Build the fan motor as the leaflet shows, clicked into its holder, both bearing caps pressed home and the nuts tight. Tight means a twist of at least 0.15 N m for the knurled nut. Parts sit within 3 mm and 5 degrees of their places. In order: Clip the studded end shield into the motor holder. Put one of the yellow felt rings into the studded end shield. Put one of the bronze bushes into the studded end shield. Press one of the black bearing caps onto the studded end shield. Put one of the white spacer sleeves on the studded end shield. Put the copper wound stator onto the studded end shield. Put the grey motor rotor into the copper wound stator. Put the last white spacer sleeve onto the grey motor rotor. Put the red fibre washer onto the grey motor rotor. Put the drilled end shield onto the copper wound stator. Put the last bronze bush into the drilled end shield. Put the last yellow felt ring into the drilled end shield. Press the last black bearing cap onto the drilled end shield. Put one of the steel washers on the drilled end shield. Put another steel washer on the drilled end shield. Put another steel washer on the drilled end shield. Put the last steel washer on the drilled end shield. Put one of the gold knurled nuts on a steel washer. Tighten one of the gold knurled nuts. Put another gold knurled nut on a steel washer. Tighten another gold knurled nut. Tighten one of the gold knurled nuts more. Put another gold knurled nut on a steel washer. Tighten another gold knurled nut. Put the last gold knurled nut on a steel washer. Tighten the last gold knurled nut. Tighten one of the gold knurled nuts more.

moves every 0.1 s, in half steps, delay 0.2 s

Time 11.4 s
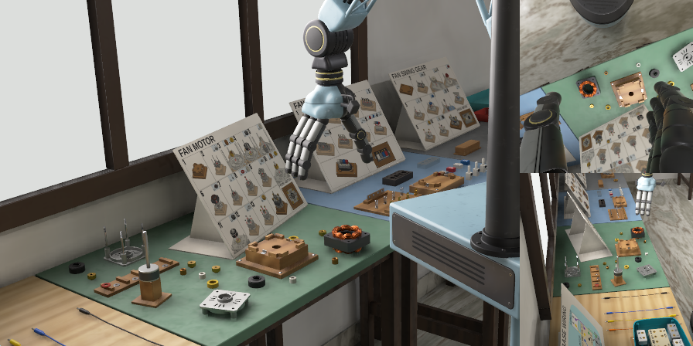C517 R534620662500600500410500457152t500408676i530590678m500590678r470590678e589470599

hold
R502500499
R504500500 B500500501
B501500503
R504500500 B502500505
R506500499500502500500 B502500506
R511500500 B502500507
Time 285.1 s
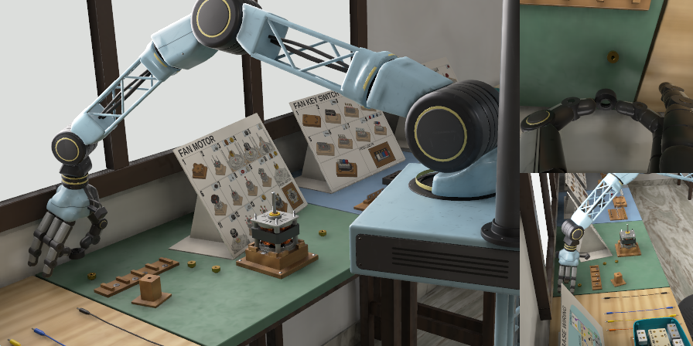C517 R382669669485598514435500424029t500471658i530597676m500524660r470595676e484537628

R545448484500508500500
R559438480500510500500
R565436479500510500500
R569438482499512498500
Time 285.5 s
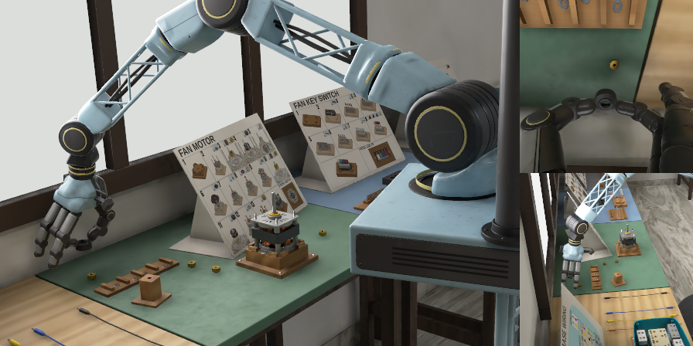C517 R390659665485598515431500428029t500471658i530597676m500524660r470595676e489522626

R569448486499518498500
R569458488499526498500
R568466491499530498500
R568470495499532498500
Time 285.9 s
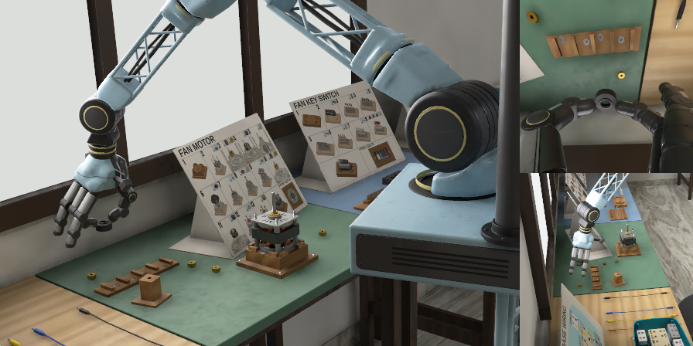C517 R407647661487598518420500440029t500471658i530597676m500524660r470595676e497505620

R569474497499534498500
R571474496499534498500
R573476497499534498500
R574478499499534498500
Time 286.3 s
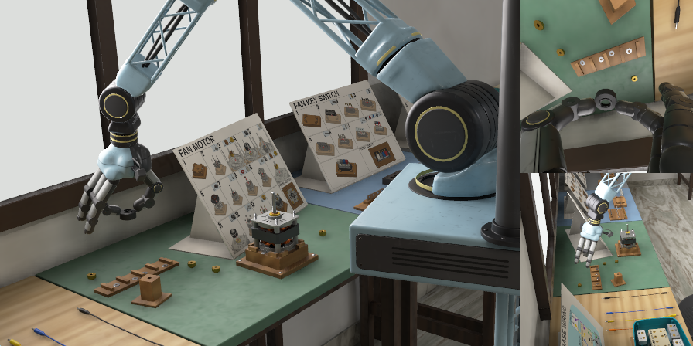C517 R420642661491598520409500459029t500471658i530597676m500524660r470595676e503494613

R574480499499534498500
R573478497499534498500
R573478497499534498500
R574478499499534498500
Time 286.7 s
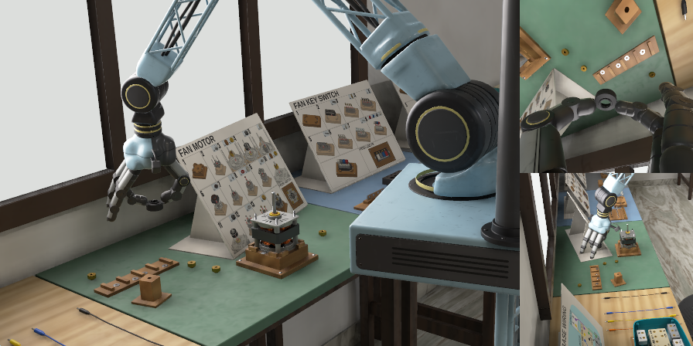C517 R436637660496598521401499483029t500471658i530597676m500524660r470595676e509486606

R574478499499534498500
R572476500499534498500
R572478498499534498500
R573480502499532498500
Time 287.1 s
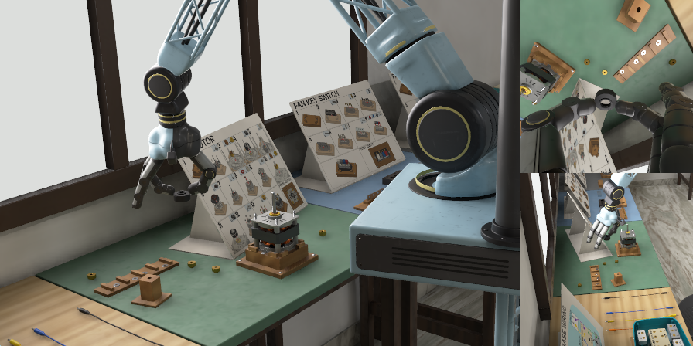C517 R452632660501598521400499509029t500471658i530597676m500524660r470595676e515479601

R575484505499532498500
R577486509499534498500
R581492514499532498500
R587496518499530498500
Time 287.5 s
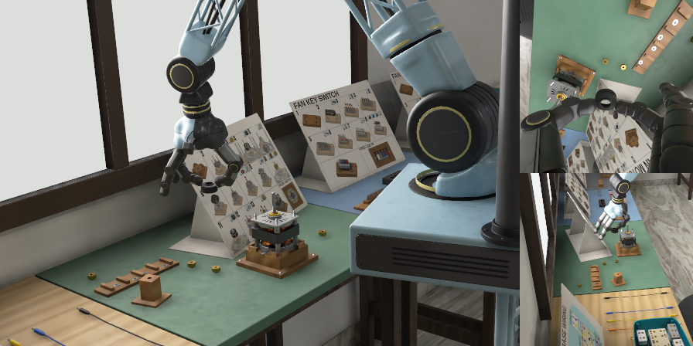C517 R469629661506598520406499533029t500471658i530597676m500524660r470595676e522474597

R591500522499530498500
R590502523499530498500
R582504522499532498500
R573504520499530498500
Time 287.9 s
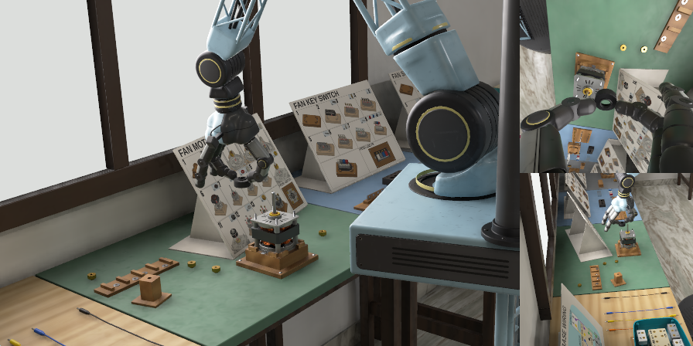C517 R488628665511598517416500554029t500471658i530597676m500524660r470595676e527471598

R555512515499518498500
R535518510502506499500
R517514503
R504506500
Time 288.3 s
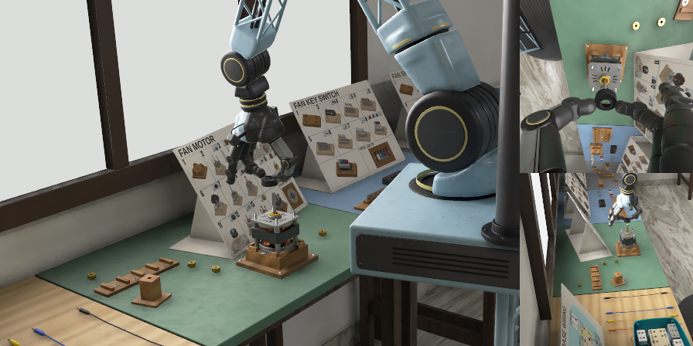C517 R501631669514598516424500565029t500471658i530597676m500524660r470595676e529471600

R500500500
hold
hold
R500506500
R499512503
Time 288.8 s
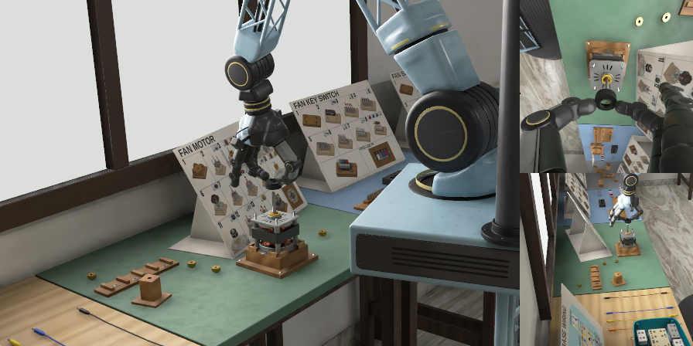C517 R501632669514598516424500565029t500471658i530597676m500524660r470595676e529471600

R499520503
R500526500
R502530499
R500530500
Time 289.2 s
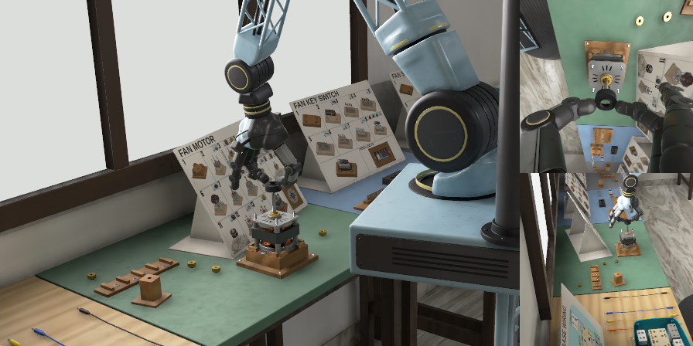C517 R501635669514598516424500565029t500472658i530597676m500524660r470595676e526473602

R500528500
R500530500
R500530500
R500528500
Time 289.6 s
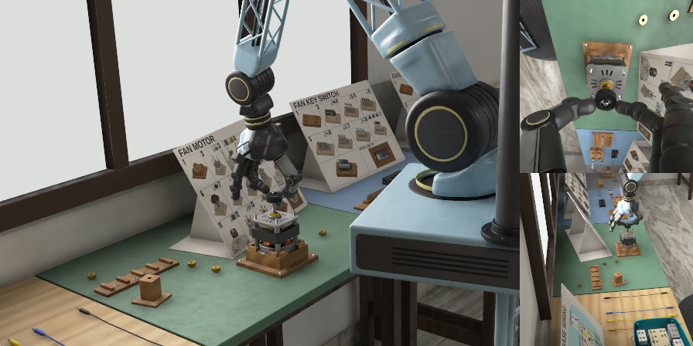C517 R501641669514598516424500565029t500471658i530597676m500524660r470595676e522476605

R500524500
R500516500
R502508499
hold
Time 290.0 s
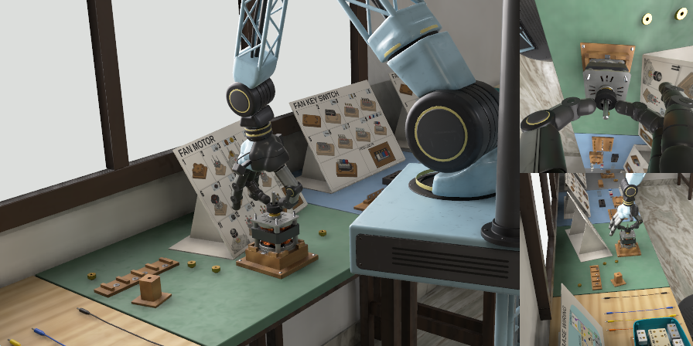C517 R501647669514598516424500565029t500472658i530597676m500524660r470595676e519479607

R500500500
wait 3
R499500498
R497502499
hold
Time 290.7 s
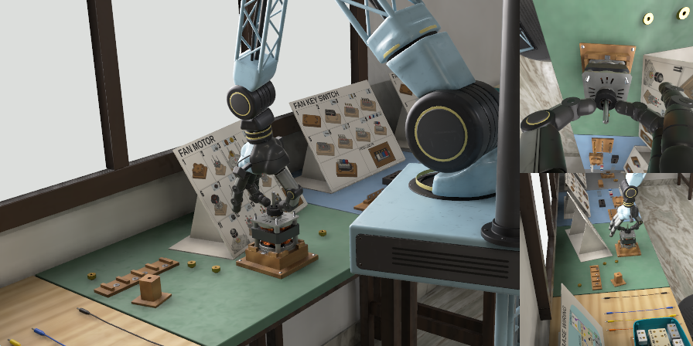C517 R501648669514598516424500565029t500472658i530597676m500524660r470595676e519479608

R500504500
R500504500
R500504500
R500504500
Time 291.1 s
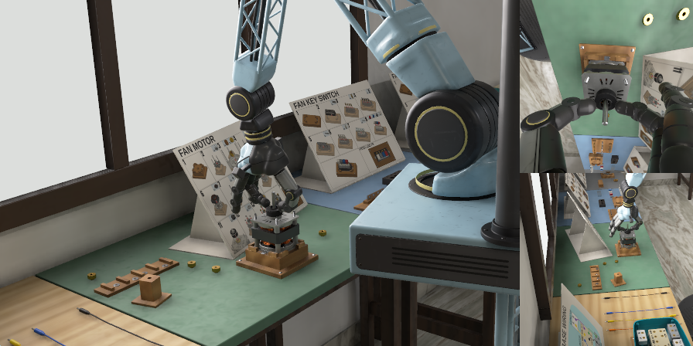C517 R501649669514598516424500565029t500472658i530597676m500524660r470595676e518480608

R500504500
hold
R500502500
hold
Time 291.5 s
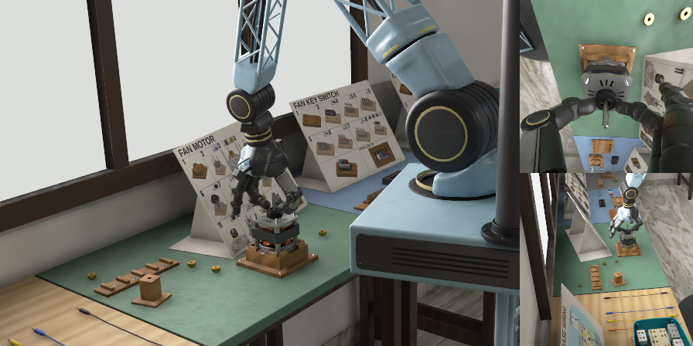C517 R501649669514598516424500565029t500471658i530597676m500524660r470595676e518481608

hold
hold
Rt500512494m500483492r500501500
R500502500m500481491
R500504500t500513493
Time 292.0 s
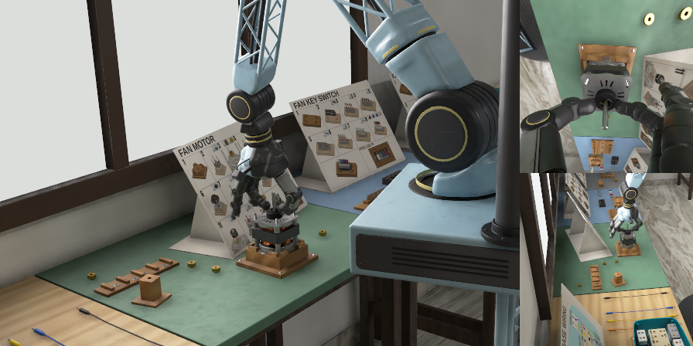C517 R501650669514598516424500565029t500472658i530597676m500524660r470595676e518481608

R500504500r500499500
R500504500
R500506500i500499500m500480491
R500508500
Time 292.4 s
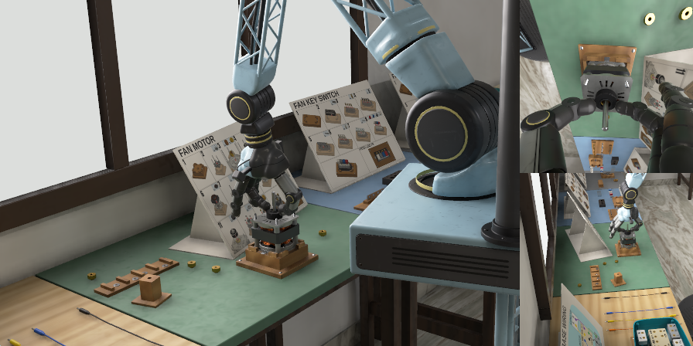C517 R501650669514598516424500565029t500472658i530597676m500524660r470595676e517481609

R500510500
R500512500t500513494i500499500
R500512500
R500514500
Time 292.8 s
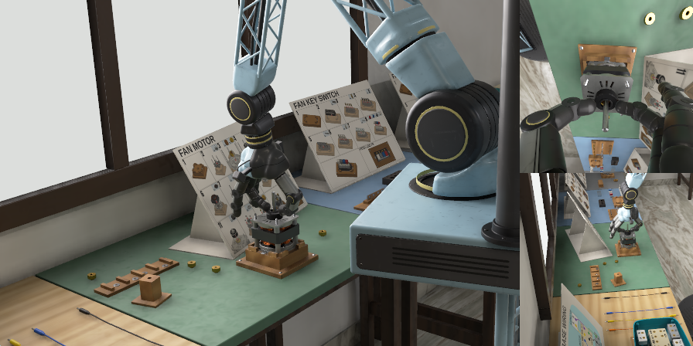C517 R501651669514598516424500565029t500472657i530595676m500524660r470595676e517481609

hold
R500514500
hold
hold
R500516500
R500518500
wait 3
R500512500
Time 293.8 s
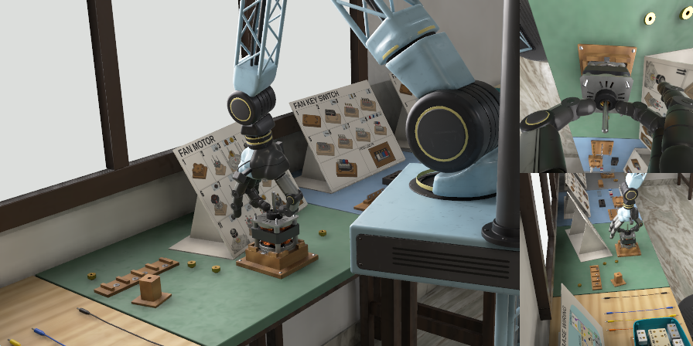C517 R501651669514598516424500565029t500471658i530595676m500524660r470595676e517481609

R500510500
R500506500
R500502500
R502498499
R502496499
R500494500
R498494501m500480489
hold
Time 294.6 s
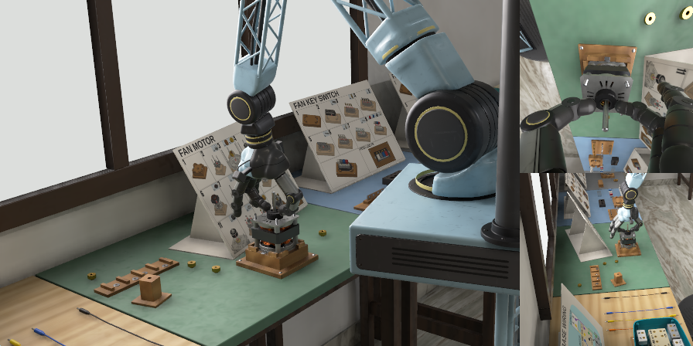C517 R501650669514598516424500565029t500472658i530595676m500524661r470595676e518481609

R500498500
hold
hold
hold
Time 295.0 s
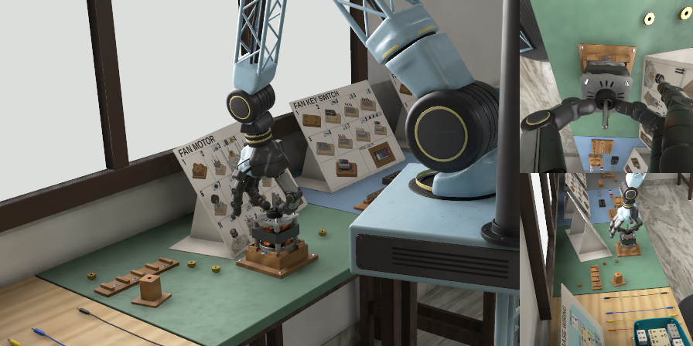C517 R501649669514598516424500565029t500472658i530595676m500524661r470595676e518481608

R500502500
R500504500
R500504500
R500504500
R500504500
